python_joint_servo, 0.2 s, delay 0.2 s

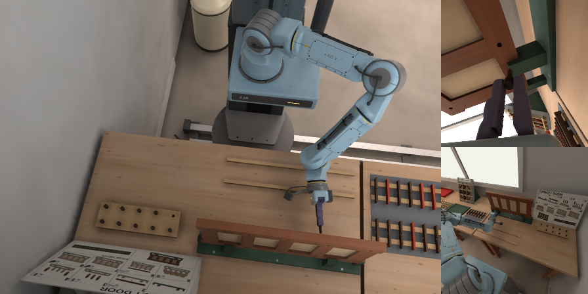R joints -64 73 -44 118 45 -73 -24, 614 233 79, 98 14 -16, -18 8 -98, 11. Torso joints 591. Base. Camera 940 -5 1287, -41 -7 -91, -13 99 -2
arm.servo_j([-1.110, 1.274, -0.762, 2.062, 0.779, -1.278, -0.418])
arm.gripper.move(0.011)
torso.move(0.591)
base.move(0.000, 0.000, 0.000)

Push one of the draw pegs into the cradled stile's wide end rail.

arm.servo_j([-1.269, 1.426, -0.844, 1.743, 1.195, -0.963, -0.896])
arm.gripper.move(0.000)
